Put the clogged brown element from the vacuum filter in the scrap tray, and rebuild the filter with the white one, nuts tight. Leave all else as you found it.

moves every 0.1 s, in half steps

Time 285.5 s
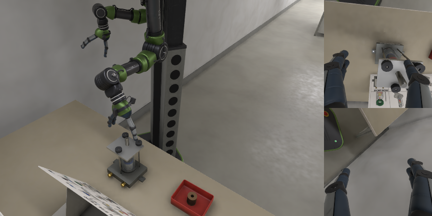C537 R404655597452585480421448467126t500425646i512574647m488574647e496606636 L468677443500600499580499439126t500570648i512426646m488426646e498621527

L555498483t500504498
L534500456t500505498
L509500442
L478500448
L452498459
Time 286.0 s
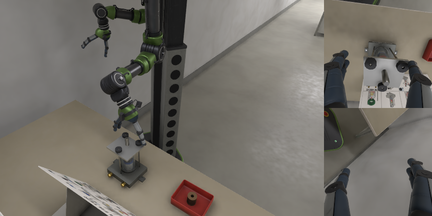C537 R404654597452585480422447467126t500425646i512574647m488574647e496606636 L473677435500600500581500441126t500580643i512426646m488426646e495622525

L439500488
L439502517t500492503
L459502548t500489505
L484502566t500487506
L520502565t500488505
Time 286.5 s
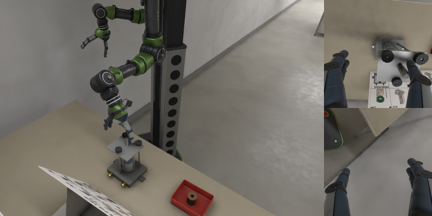C537 R403655597452585480421448467126t500425646i512574647m488574647e496606636 L464678439501600499579499439126t500574646i512426646m488426646e495622522

L548500550
L559498513t500501499
L555500483t500505498
L534500456
L509500442
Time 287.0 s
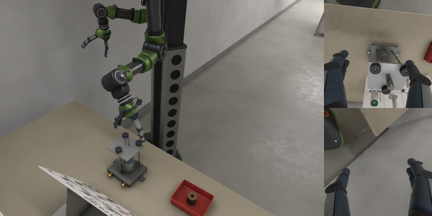C537 R404654597452585480422447467126t500425646i512574647m488574647e496606636 L474678439500600500580500440126t500574646i512426646m488426646e497621528

L478500448
L454498459
L439500488
L439500517t500493504
L457502546t500489505
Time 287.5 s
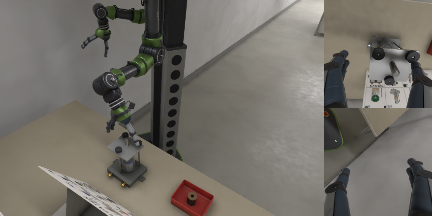C537 R404654597452585480422448467126t500425646i512574647m488574647e496606636 L466677433500600499580499440126t500584641i512426646m488426646e494622520

L485502564t500486506
L520502566t500486506
L546502555t500490504
L540498528t500501500
L524500511t500505498
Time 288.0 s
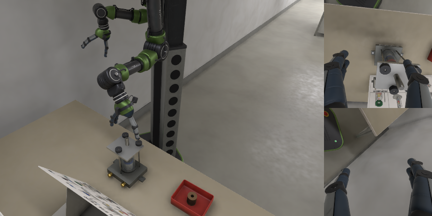C537 R404655598452585480422448467126t500425646i512574647m488574647e496606636 L469677444500600499580500440126t500570647i512426646m488426646e499621528

hold
hold
hold
hold
L518498489
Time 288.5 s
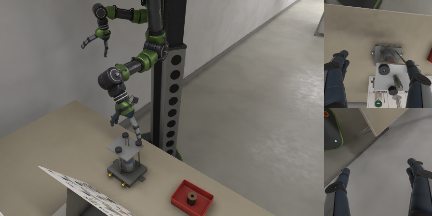C537 R404655597452585480421448467126t500425646i512574647m488574647e496606636 L469678443500600500580500440126t500575646i512426646m488426646e499621529

L533498472
L531498453
L511500443
L480500448
L454500457
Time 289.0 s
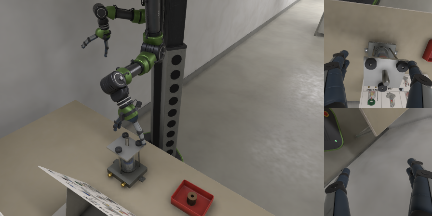C537 R404654597452585480422447467126t500425646i512574647m488574647e496606636 L473677435500600500581500441126t500580643i512426646m488426646e495622524

L438500486
L439500517t500493503
L457500548t500490505
L486502567t500488506
L524502566t500489505
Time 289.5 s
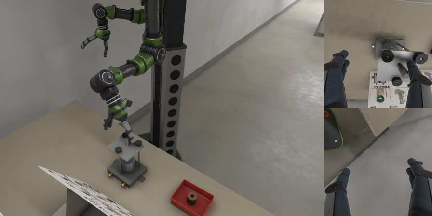C537 R403655597452585480421448467126t500425646i512574647m488574647e496606636 L464678439501600499579499439126t500574646i512426646m488426646e495622522

L554502551t500492503
L562498510t500501500
L557500475t500504498
L530500448
L499500441
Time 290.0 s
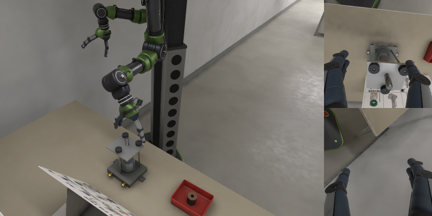C537 R404654597452585480422447467126t500425646i512574647m488574647e496606636 L474678438500600500580500440126t500574646i512426646m488426646e497621528

L471500452
L451498462
L440500478
L440500499t500492504
L456502537t500491505
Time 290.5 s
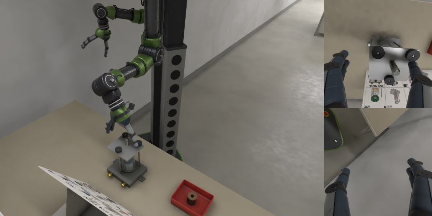C537 R404655597452585480421448467126t500425646i512574647m488574647e496606636 L465678432500600500580500440126t500577644i512426646m488426646e493622519

L479500571t500492504
L518498574t500498501
L552498555
L567498512t500502499
L564500475
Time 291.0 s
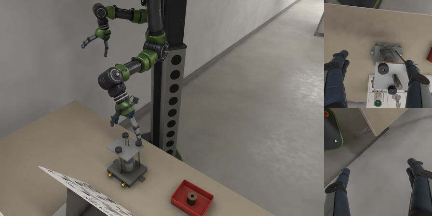C537 R404655597452585480422448467126t500425646i512574647m488574647e496606636 L471677442500600500580500440126t500574646i512426646m488426646e499621528

L532500449
L501500442
L471500452
L449498460
L437498473
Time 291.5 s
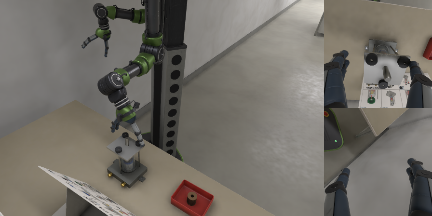C537 R404654597451585480422447467126t500425646i512574647m488574647e496606636 L471677433500600499581499441126t500582642i512426646m488426646e494622522

L437502494t500493503
L452502534t500490504
L469500568t500492503
L482498589t500498501
L483498585t500499501
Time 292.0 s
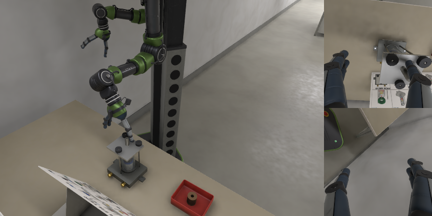C537 R404655597452585480421448467126t500425646i512574647m488574647e496606636 L462678442500600499580499440126t500573646i512426646m488426646e496622523

L476500551t500501500
L467500513
L452502492
L438500490t500499500
L427500499t500495502
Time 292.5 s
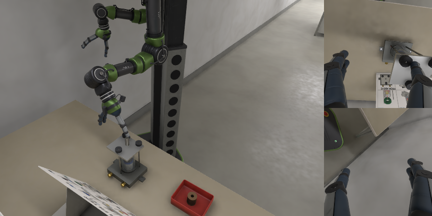C537 R404654597451585480422447467126t500425646i512574647m488574647e496606636 L454677445501600499580499440126t500585641i512426646m488426646e497622521

L429500514t500490504
L455502539t500486507
L492502560t500487506
L535498558t500498501
L564498544t500502499
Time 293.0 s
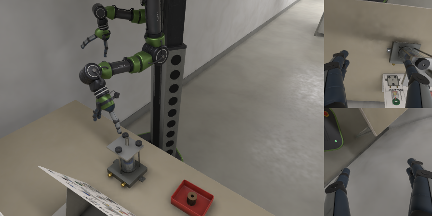C537 R403655597452585480421448467126t500425646i512574647m488574647e496606636 L449678453501600499580499440126t500572647i512426646m488426646e498622521

L573498507
L564500473
L532500449
L497500441
L464500454
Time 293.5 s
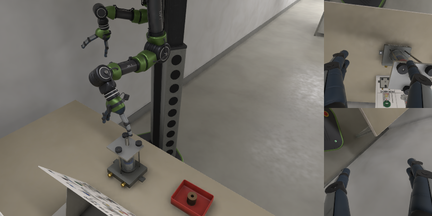C537 R404654597452585480422447467126t500425646i512574647m488574647e496606636 L459678448500600500581500441126t500578644i512426646m488426646e500621525

L440498472
L426500490
L424500509t500490505
L450504535t500486507
L483504551t500486506
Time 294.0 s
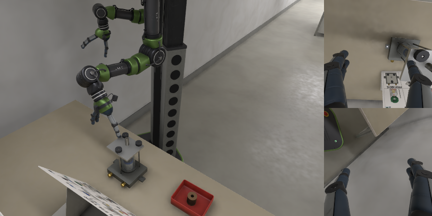C537 R404655597452585480421448467126t500425646i512574647m488574647e496606636 L447678447501600499580499440126t500575646i512426646m488426646e494622518

L508498523t500496502
L518496482t500501499
L518498445t500504498
L515500429t500503499
L513502427
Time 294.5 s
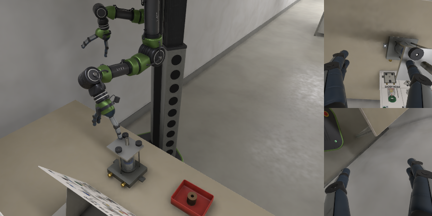C537 R404654597452585480422448467126t500425646i512574647m488574647e496606636 L450678442500600500580500440126t500575645i512426646m488426646e494622517

L515500427
L525498437
L533498445
L519498443
L497498441
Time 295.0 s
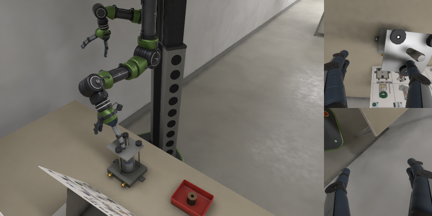C537 R404655597452585480421448467126t500425646i512574647m488574647e496606636 L455678429500600501580500440126t500575646i512426646m488426646e489622512

L466498452
L441498468
L426500490t500494502
L428502512t500489505
L454502543t500486506
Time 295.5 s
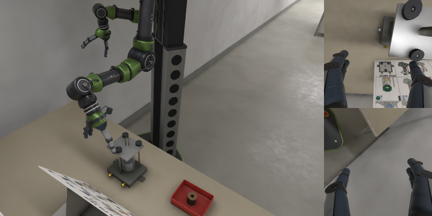C537 R404655596452585480421448467126t500425646i512574647m488574647e496606636 L444678424501600500580499440126t500577644i512426646m488426646e483622504

L491500564t500488505
L536496563t500498501
L561496547t500502499
L555498527t500504499
Lt500503499
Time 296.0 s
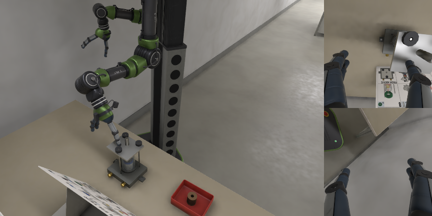C537 R404654597452585480422448467126t500425646i512574647m488574647e496606636 L450677434500600500580500440126t500574646i512426646m488426646e489622512

L510500503
hold
L500500500
hold
L511498491
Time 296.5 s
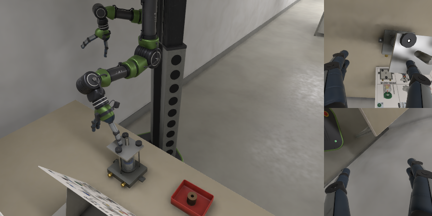C537 R404655597452585480421448467126t500425646i512574647m488574647e496606636 L451678434500600500580500440126t500575646i512426646m488426646e490622513

L529498473
L530500455
L511500441
L481500446
L451498462
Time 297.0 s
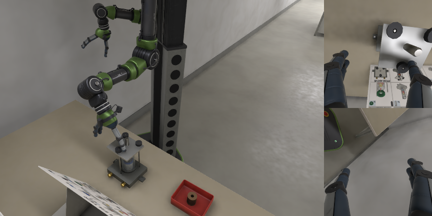C537 R404654597452585480422447467126t500425646i512574647m488574647e496606636 L454678425500600500581500441126t500580643i512426646m488426646e487622509

L430498481
L423498500t500492504
L439500503t500487506
L473502494t500484507
L511500478t500493503
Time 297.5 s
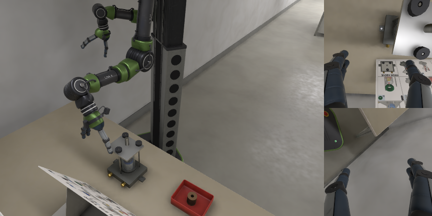C537 R403655597452585480421448467126t500425646i512574647m488574647e496606636 L443678423501600500580499440126t500572646i512426646m488426646e482621503

L538498472t500501500
L552498478
L559498492
L551498505
L533498508
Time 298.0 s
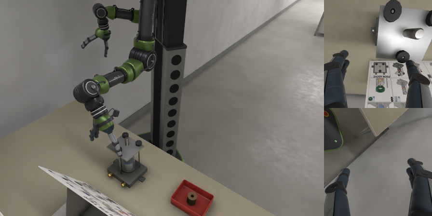C537 R404655597452585480421448467126t500425646i512574647m488574647e496606636 L453678420500600500580500440126t500575646i512426646m488426646e484622504

hold
hold
hold
hold
L507500498500492500500t500496499i500504500m500505500
L514500496500486500500t500488499i500512500m500513500
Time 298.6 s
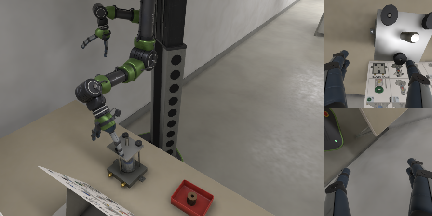C537 R404655597452585480421448467126t500425646i512574647m488574647e496606636 L454678420500600500580500440126t500574646i512427647m488427646e485622505

L517500492500482500500t500489500i500512500
L519498493500480500500t500489500i500511500m500512500
L519498491500480500500t500488500i500511500m500512500
L519498491500478500500t500489500i500511500m500512500
L519500491500480500500t500489500i500511500m500512500
